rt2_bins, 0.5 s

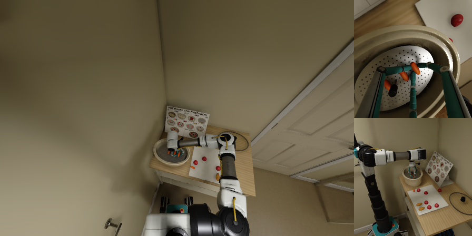R 494 -11 86, -4 -14 -99, -97 -21 7, 16, tips 0 -11 198, 19 10 201, -9 5 198. Base. Camera 51 -5 1194, 61 0 -79, 0 -100 0

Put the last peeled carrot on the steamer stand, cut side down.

0 127 127 175 128 128 128 211 128 121 129 130 130 128 122 131 129 128 128 128
